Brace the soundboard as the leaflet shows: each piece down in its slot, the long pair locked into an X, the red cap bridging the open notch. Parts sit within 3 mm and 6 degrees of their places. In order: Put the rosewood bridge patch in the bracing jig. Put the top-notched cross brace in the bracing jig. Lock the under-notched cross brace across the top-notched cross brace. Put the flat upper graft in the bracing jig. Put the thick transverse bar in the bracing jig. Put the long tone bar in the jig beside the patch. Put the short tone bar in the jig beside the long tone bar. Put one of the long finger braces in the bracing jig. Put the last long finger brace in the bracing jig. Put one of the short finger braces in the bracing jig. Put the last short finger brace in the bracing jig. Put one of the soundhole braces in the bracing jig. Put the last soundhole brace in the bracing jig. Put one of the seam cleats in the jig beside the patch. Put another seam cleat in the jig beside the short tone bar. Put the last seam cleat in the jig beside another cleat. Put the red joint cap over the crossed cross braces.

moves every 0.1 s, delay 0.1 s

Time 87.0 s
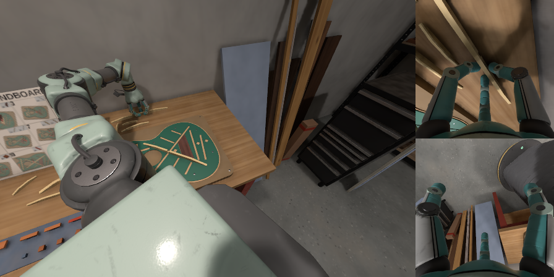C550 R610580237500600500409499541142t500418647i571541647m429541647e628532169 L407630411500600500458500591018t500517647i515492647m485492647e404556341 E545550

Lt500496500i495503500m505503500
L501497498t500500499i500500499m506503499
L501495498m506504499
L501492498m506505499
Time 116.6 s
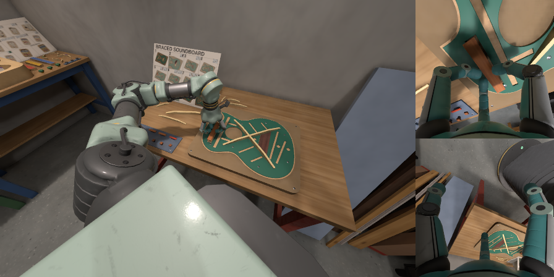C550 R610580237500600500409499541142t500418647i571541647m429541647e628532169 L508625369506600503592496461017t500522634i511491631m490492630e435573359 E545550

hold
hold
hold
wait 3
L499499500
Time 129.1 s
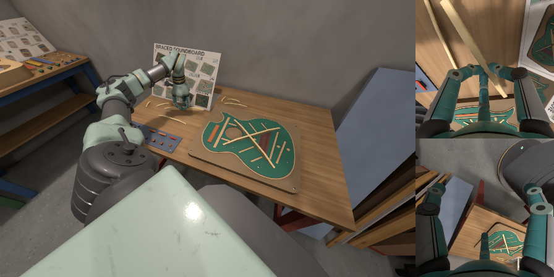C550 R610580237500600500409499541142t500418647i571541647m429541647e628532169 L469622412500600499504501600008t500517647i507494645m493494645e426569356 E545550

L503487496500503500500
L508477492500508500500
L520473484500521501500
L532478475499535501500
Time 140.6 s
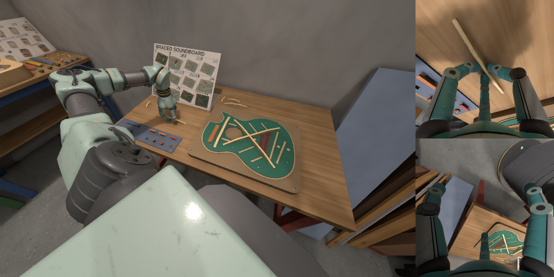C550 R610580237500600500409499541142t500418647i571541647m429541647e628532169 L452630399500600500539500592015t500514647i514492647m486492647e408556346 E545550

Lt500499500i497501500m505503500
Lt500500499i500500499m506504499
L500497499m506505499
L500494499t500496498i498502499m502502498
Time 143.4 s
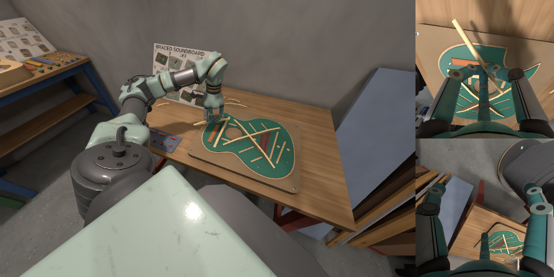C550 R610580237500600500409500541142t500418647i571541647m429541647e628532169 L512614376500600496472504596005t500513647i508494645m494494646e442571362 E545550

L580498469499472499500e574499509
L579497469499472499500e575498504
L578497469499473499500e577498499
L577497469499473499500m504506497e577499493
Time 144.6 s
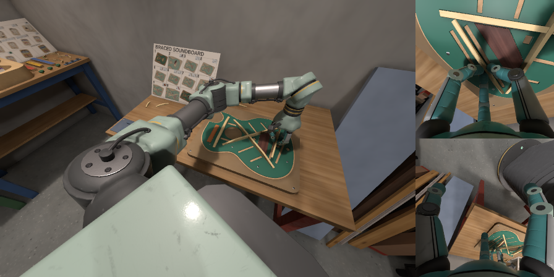C550 R610580237499600500409499541142t500418647i571541647m429541647e627532169 L578619350505600495412506547005t500513647i507494645m494494646e506571357 E545550

L499507501
L499504500
hold
hold
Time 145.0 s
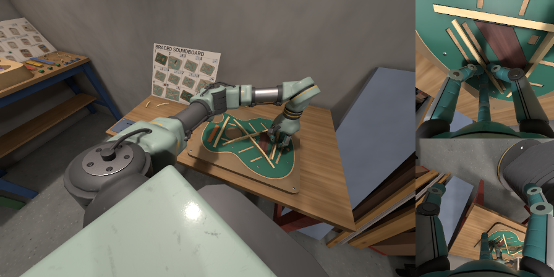C550 R610580237500600500409499541142t500418647i571541647m429541647e627532169 L579622350505600495412507547005t500513647i507494645m494494646e506573357 E545550

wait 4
L497499501
L497499502
hold
hold
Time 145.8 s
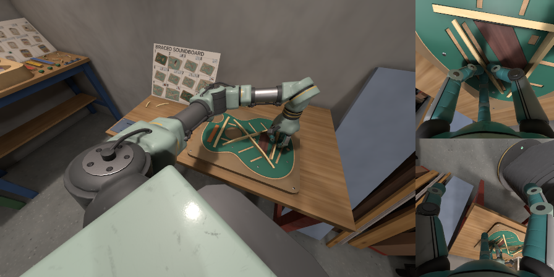C550 R610580237499600501409499541142t500418647i571541647m429541647e627532169 L579622350506600495412507547005t500513647i507494645m494494646e506573357 E545550

hold
L499501501500500502500
L499504502500500503500
L499505502
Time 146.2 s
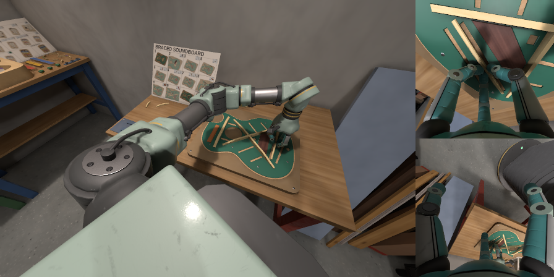C550 R610580237499600500409499541142t500418647i571541647m429541647e627532169 L579623351504600495412506547005t500513647i507494645m494494646e506573357 E545550

L499505502
L498503501
L496501501
L495499501501501501500
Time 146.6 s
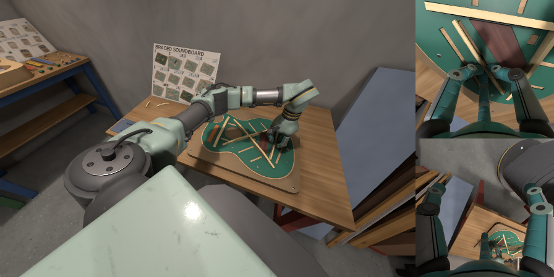C550 R610580237499600500409499541142t500418647i571541647m429541647e627532169 L579625351503600495412505547005t500513647i507494645m494494646e507573356 E545550

L496499501501501502500
L499499501503500505500
L502500501504500507500
L503500501505500509500
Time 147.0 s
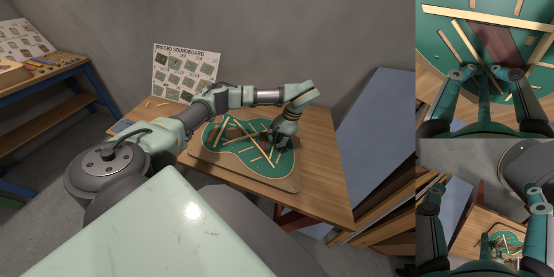C550 R610580237500600500409499541142t500418647i571541647m429541647e627532169 L578625352499600497412501548005t500513647i507494645m494494646e508572356 E545550

L503500502505500508500
L502500502504500505500e516489493
L501500503503500502500
L499500501503500500500
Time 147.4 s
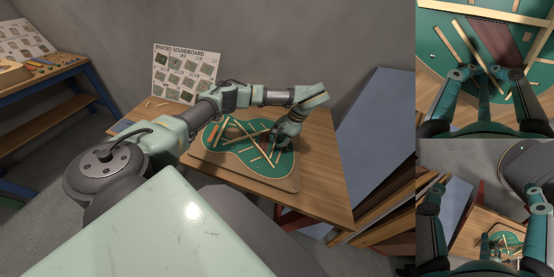C550 R610580237499600501409499541142t500418647i571541647m429541647e627532169 L579625353491600502412491548004t500513647i507494645m494494646e514569354 E545550

L498500500
L498500500502500499500
hold
hold
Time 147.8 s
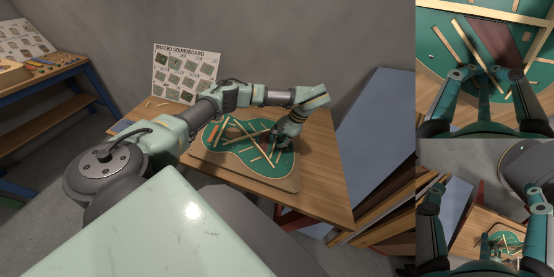C550 R610580237500600501409499541142t500418647i571541647m429541647e627532170 L579625353491600504412490547004t500513647i507494645m495494646e514568354 E545550

hold
Lm504505497
Lt500496498i499502499m500503499
Lt500503498i506498500m493499500
Lt500507499i510496501m488496501
Lt500507500i510496502m487495502
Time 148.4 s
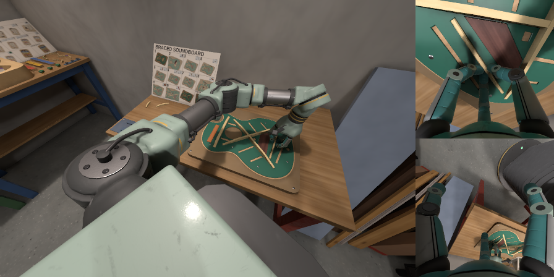C550 R610580237499600501409499541142t500418647i571541647m429541647e627532170 L579625353491600505412490547006t500514647i508494645m494494645e514568354 E545550

L498499500i509496502m488495502
Lt500502500i508496502m490495502
Li507496502m492496502
Li506497502
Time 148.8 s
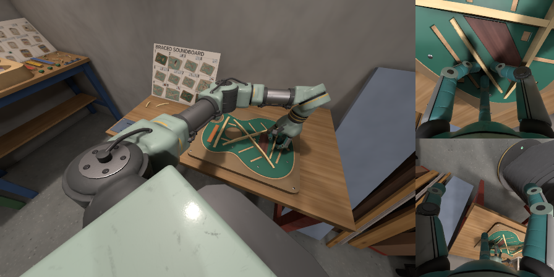C550 R610580237499600501409499541142t500418647i571541647m429541647e627532169 L579625353492600505412490547024t500521647i516491646m483490646e514568354 E545550

Li505497502
hold
L498499499
L498496499m497498502
L498492499
L498487499499500499500m499499501
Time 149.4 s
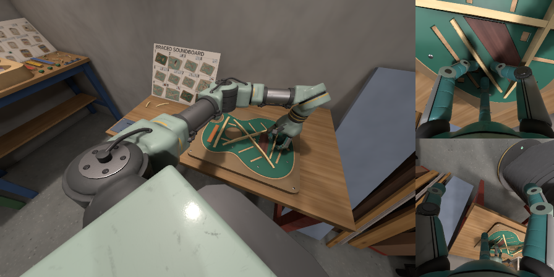C550 R610580237499600500409499541142t500418647i571541647m429541647e627532169 L579624353491600505412490547030t500521646i521488647m479488647e514567354 E545550

L499473499497500495500i498501500m502501500
L499463499495500491500i496502499m504502499
L498467500496500492500
hold
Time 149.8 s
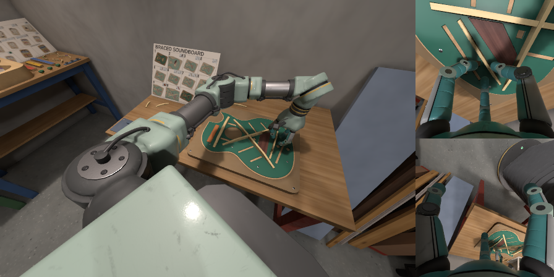C550 R610580237499600500409499541142t500418647i571541647m429541647e627532169 L579616353497600501412497547028t500521646i520489647m480489647e511564356 E545550

hold
hold
hold
hold
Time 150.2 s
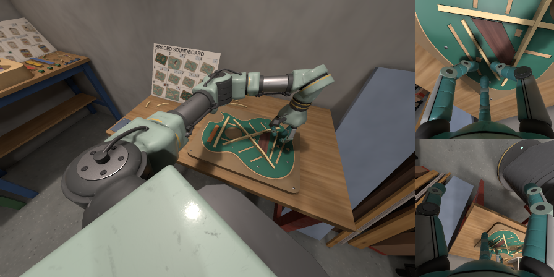C550 R610580237499600501409499541142t500418647i571541647m429541647e627532169 L579613352500600500412500548026t500521646i518489647m482489647e510563357 E545550

B501503496
B503513483
B506527465
B509539449
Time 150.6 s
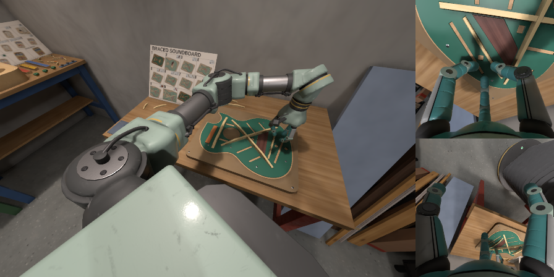C550 R609581237499600501409499541142t500418647i571541647m429541647e628532172 L579613353500600501412499548026t500521646i518489647m482489647e507563357 E545550

B512546441
B512547440
B510541445
B508531457
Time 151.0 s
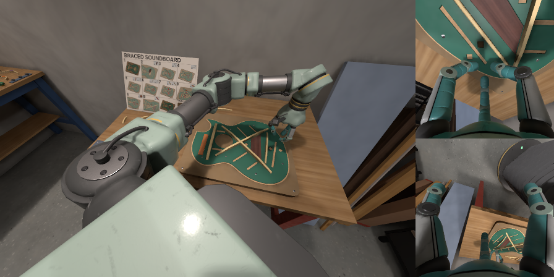C550 R610580237500600500409500541142t500418647i571541647m429541647e631531170 L580613353500600500412500547026t500521646i518489647m482489647e509563354 E545550

B505519475
hold
L501497496500500500500
L499497498
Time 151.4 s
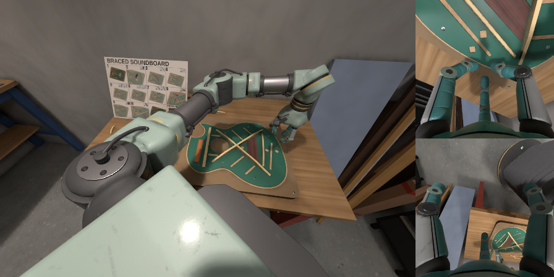C550 R610580236500600500409499541142t500418647i571541647m429541647e627532168 L580613352500600500412500548026t500521646i518489647m482489647e510563356 E545550

hold
L497500502
hold
hold
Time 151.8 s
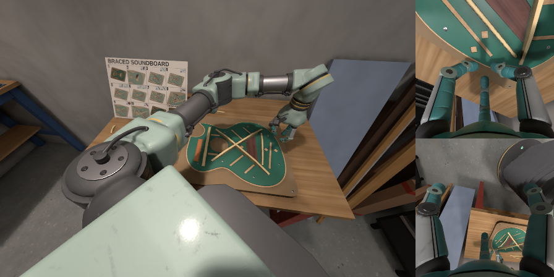C550 R610580237500600501409499541142t500418647i571541647m429541647e627532169 L579613353500600500412500548026t500521646i518489647m482489647e510563357 E545550

hold
hold
L487498510500505500500
L474498523500511500500
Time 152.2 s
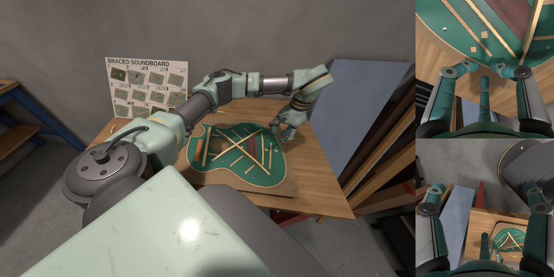C550 R610580237499600501409499541142t500418647i571541647m429541647e627532169 L579613352500600500412500548026t500521646i518489647m482489647e509563357 E545550

L459498539500518500500
L449499547500523499500
L443499551500525499500
L440500551500526500500
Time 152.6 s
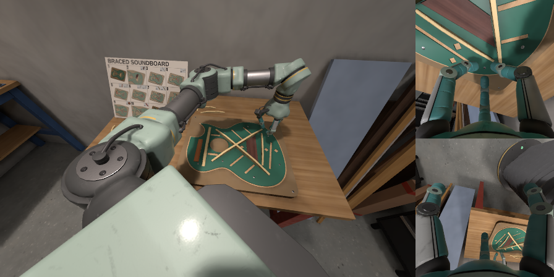C550 R610580237499600500409499541142t500418647i571541647m429541647e627532169 L566613365500600500424500565026t500521646i518489647m482489647e498561362 E545550

L438501551500526500500
L437502552500527500500
L436500551500527500500
L436497549500527500500
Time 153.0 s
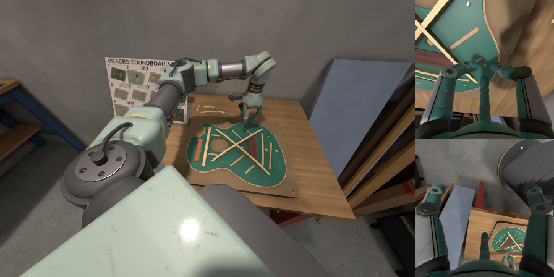C550 R610580237499600501409499541142t500418647i571541647m429541647e627532169 L546614382500600500447501585026t500521646i518489647m482489647e479559367 E545550

L438495548500527500500
L439496549500527500500
L441498552501527500500
L443502551501525500500
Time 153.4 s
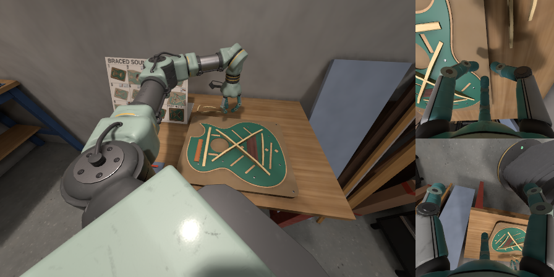C550 R610580237500600500409499541142t500418647i571541647m429541647e627532169 L526613399500600499476501597026t500521646i518489647m482489647e464555368 E545550

L454511543501520500500
L468519530500514500500
L482521516
L491516506
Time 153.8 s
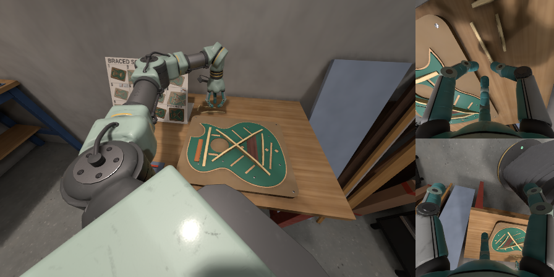C550 R610580237500600500409499541142t500418647i571541647m429541647e628532169 L512617413501600499497501600026t500521646i518489647m482489647e457555367 E545550

L496510501
L498505499
L499503498
hold
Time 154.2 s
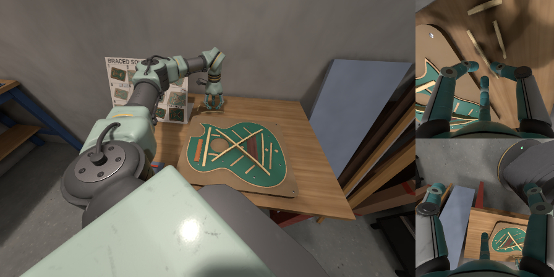C550 R610580237500600500409499541142t500418647i571541647m429541647e627532169 L510621414500600499499501600026t500521646i518489647m482489647e457557367 E545550

hold
hold
hold
L499498499
hold
L500498498
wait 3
L500506499
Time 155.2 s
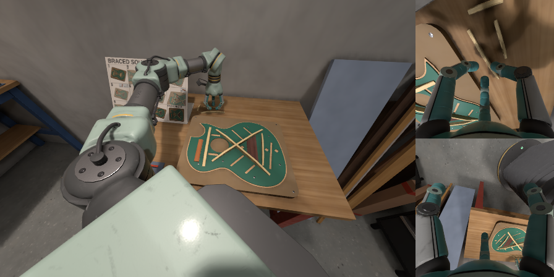C550 R610580237500600500409499541142t500418647i571541647m429541647e628532169 L510622413500600499499501600026t500521646i518489647m482489647e457558367 E545550

L500514499
L499518499
L498517499501499500500
L498513499
